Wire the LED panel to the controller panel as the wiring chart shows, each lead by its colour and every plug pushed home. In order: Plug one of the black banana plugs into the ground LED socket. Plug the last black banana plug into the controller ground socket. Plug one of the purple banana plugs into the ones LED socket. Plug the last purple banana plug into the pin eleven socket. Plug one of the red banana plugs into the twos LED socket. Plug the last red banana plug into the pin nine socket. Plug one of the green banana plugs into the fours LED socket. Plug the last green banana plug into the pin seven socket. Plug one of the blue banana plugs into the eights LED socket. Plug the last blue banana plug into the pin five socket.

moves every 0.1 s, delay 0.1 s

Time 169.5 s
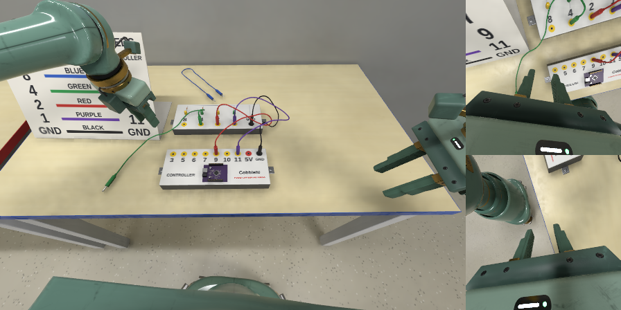C556 R572580284466594503509499600040e640544233 L447587331507599513589500455034e384537284 E505556

L480499485485498508500
L480501484485497507500
L480503484485497507500
L481505484485498507500
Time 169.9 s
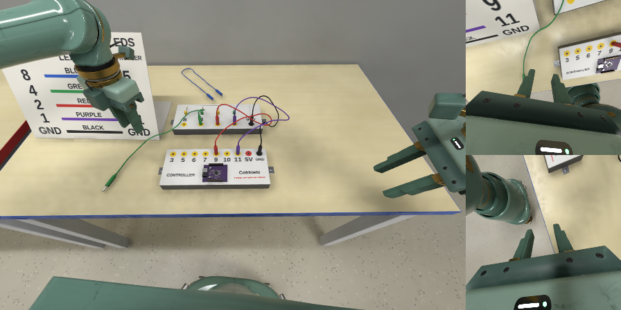C556 R572580284466594503509499600040e640544233 L439587325497600492591500458034e385533284 E505556

L481508485485498506500
L480510485486497506500
L480512485486497506500
L481514485485498506500
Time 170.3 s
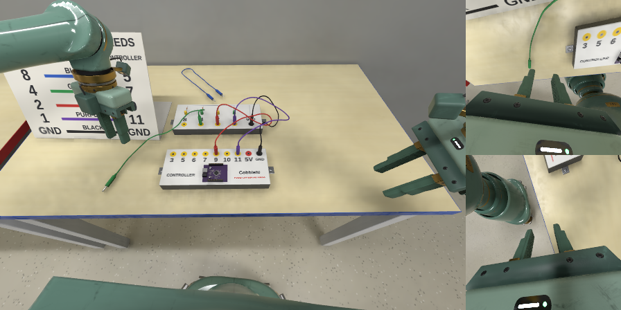C556 R572580284466594503509499600040e640544233 L431591319489595471592499461034e385532285 E505556

L481516484485498506500
L481518484486498507500
L481520484486498507500
L482522484486498506500
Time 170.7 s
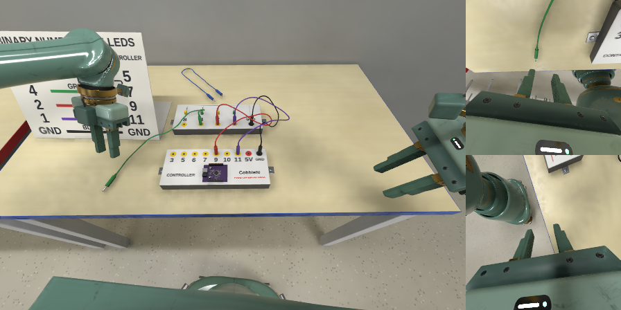C556 R572580284466594503509499600040e640544233 L423598312482586452593500464034e387534286 E505556

L483521486487498505500
L486518488489498505500
L490515491492498504500
L493511493495499503500
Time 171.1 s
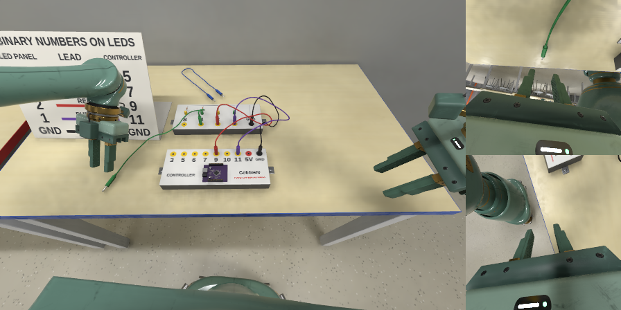C556 R572580284466594503509499600040e640544233 L416607307478574436595500467034e389538288 E505556

L496505496497500501500
hold
hold
hold
L499503499
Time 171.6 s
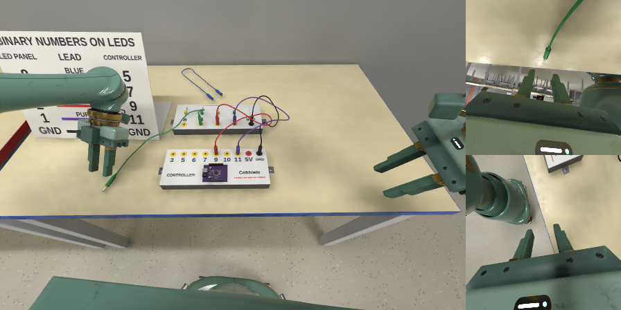C556 R572580284466594503509499600040e640544233 L415609306477571433595500468034e390539289 E505556

L499506499
L499509499
L499510500
L499513499
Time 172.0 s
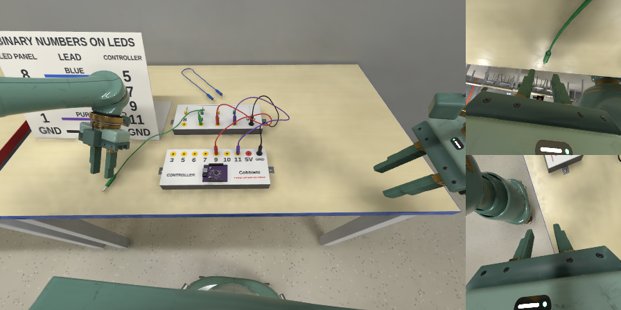C556 R572580284466594503509500600040e640544233 L414612306477571433595500468034e390541289 E505556

L499515499
L499515499
L500513500
L500510500
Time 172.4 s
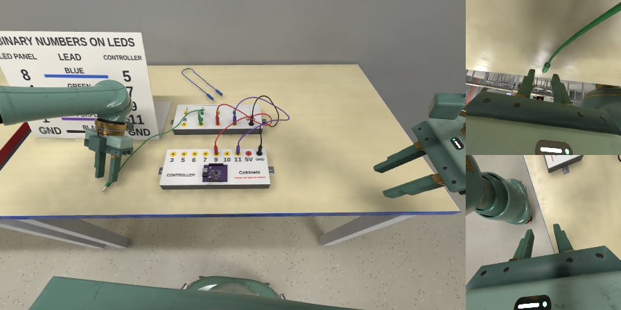C556 R572580284466594503509500600040e640544233 L414618305477571433595500468034e391545290 E505556

L500507500
L500504499
hold
hold
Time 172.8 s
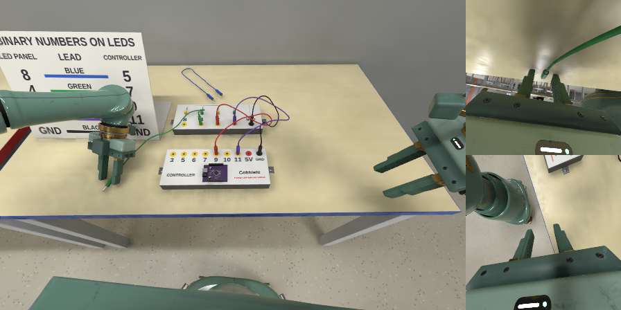C556 R572580284466594503509499600040e640544233 L414620305477571433595500468034e392547290 E505556

L500500500500500500466
hold
hold
hold
hold
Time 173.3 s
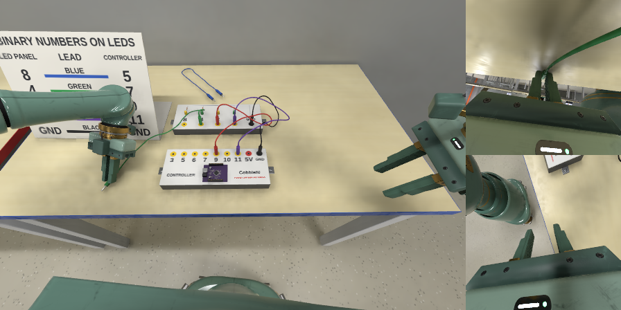C556 R572580284466594503509499600040e640544233 L414620306477571433595501468009e392547290 E505556

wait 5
L500493499
L500486498
L501476497
L502470498501500500500
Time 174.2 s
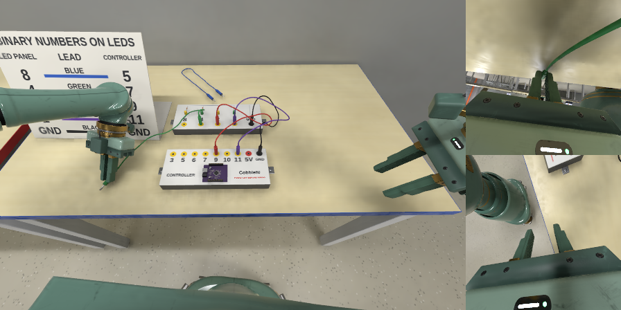C556 R572580284466594503509500600040e640544233 L414618305477571434595500468009e391545289 E505556

L503465499502500499500
L505464500504502498500
L510466502508504496500
L516468504511505494500
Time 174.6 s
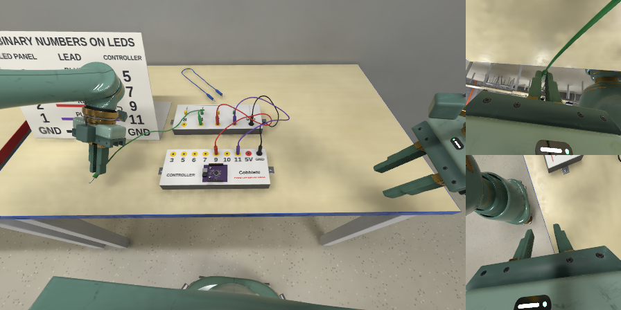C556 R572580284466594503509500600040e640544233 L415604305477574437594500467009e387536287 E505556

L522469505512506494500
L527468506512506494500
L532469508513506493500
L535470509513506493500
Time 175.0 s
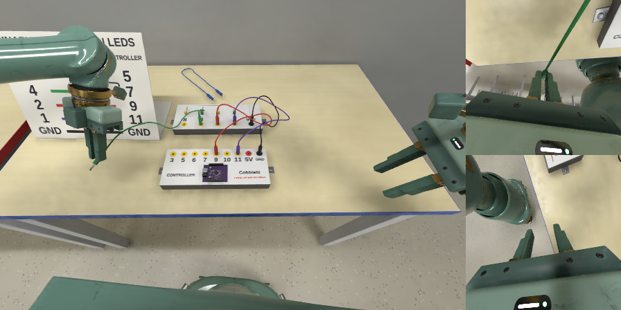C556 R572580284466594503509500600040e640544233 L424591307479586453591499459009e385529284 E505556

L536472509513506493500
L538473508513506493500
L538475508513506493500
L537475508513506493500e511492508
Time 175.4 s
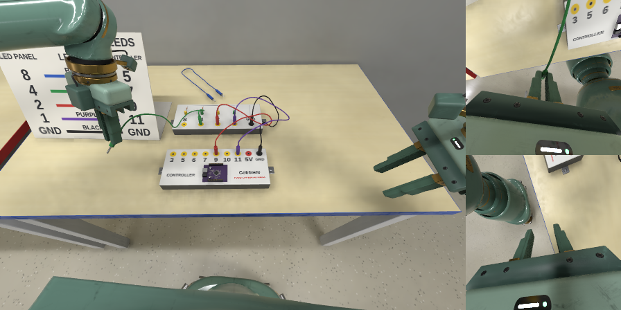C556 R572580284466594503509500600040e640544233 L439579311485595472587500450009e388523286 E505556

L535476508512506492500
L533477508511507491500
L533478511510508491500
L534477512510508491500
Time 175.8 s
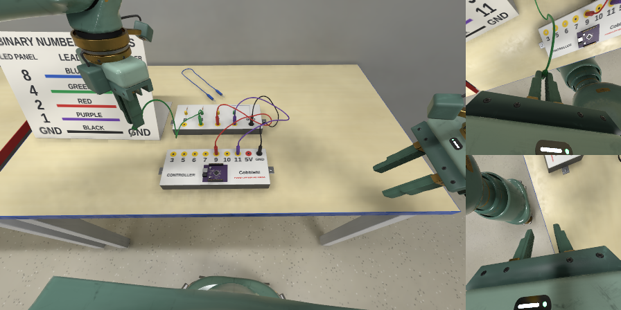C556 R572580284466594503509500600040e640544234 L454569315493599490582500442009e393520290 E505556

L535477513510509490500
L535478513510509490500
L535480514510509490500
L536481515510508491500
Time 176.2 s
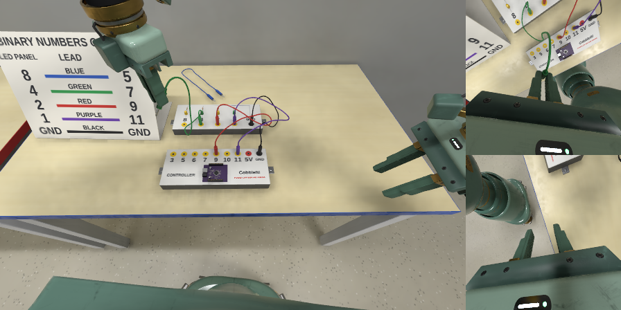C556 R572580284466594503509500600040e640544234 L469560321506600504574498432009e399518294 E505556

L537484515510508491500
L538487514510509490500e518511513
L539491516510508490500
L536494516509507490500
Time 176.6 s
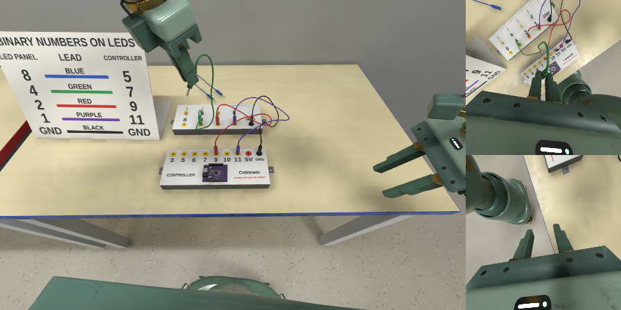C556 R572580285466594503509499600040e640544234 L484553327520597516564500423009e407519299 E505556

L523497511
L508499504502502497500
hold
hold
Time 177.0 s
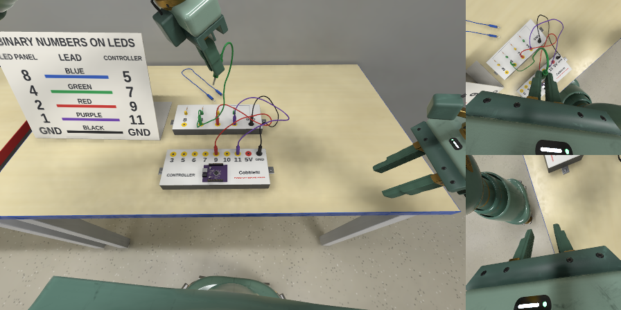C556 R572580285466594503509500600040e640544233 L494552332530593522559500419009e412523302 E505556

hold
hold
hold
L500500499
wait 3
L519500511503502496500
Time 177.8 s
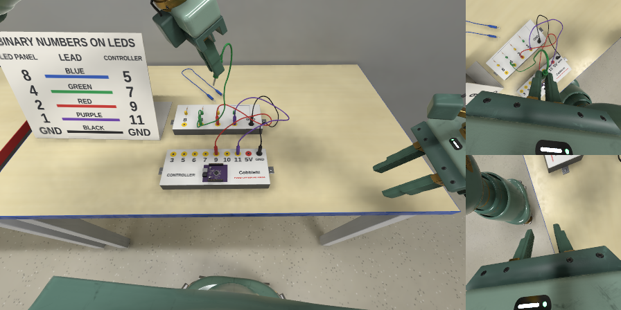C556 R572580285466594503509500600040e640544234 L494552331530593522559500419009e412523302 E505556

L539500522505505492500
L551501528507506490500
L551501529507506489500
L545501526507506488500
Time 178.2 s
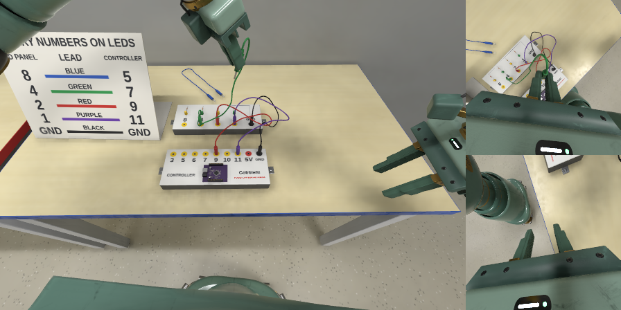C556 R572580284466594503509500600040e640544233 L507552339539589525554500416009e421528306 E505556

L537502522507505489500
L525503514507504490500
L512505506507504491500
L496513496505503492500
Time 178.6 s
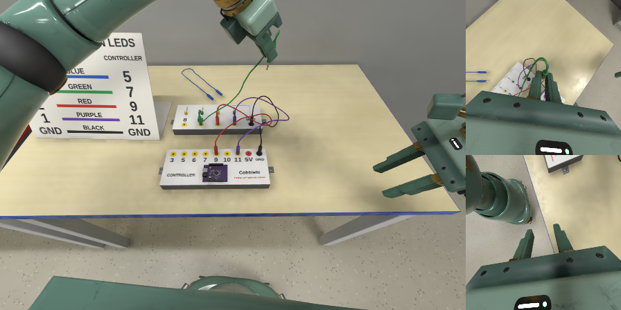C556 R572580284466594503509500600040e640544233 L523554348553580529548500412009e431536309 E505556

L482522489503501494500
L472528484502500495500
L467530481502500496500
L466530480
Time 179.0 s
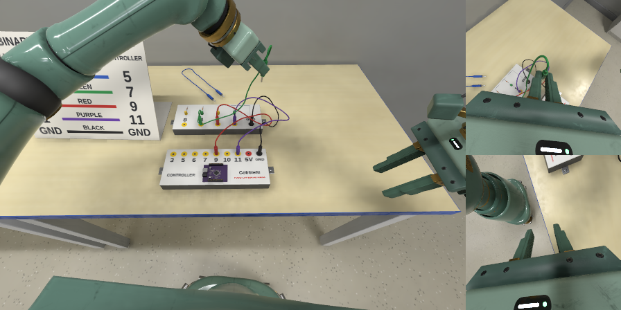C556 R572580285466594503509500600040e640544233 L517562345561572532546501411009e420547306 E505556

L467528482500501499500
L466525482
L464523482500500500500
L463522481
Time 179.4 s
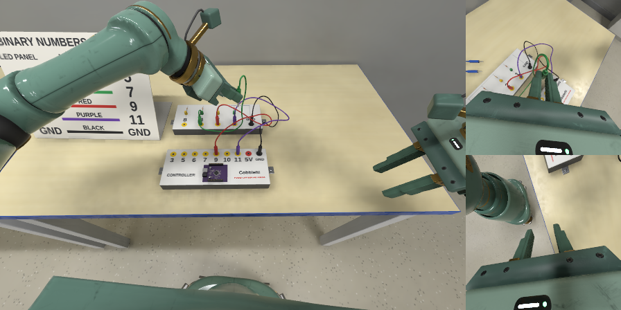C556 R572580285466594503509500600040e640544233 L503574337563570533545501411009e404556297 E505556

L464522481
L468524483
L472527486
L480530489
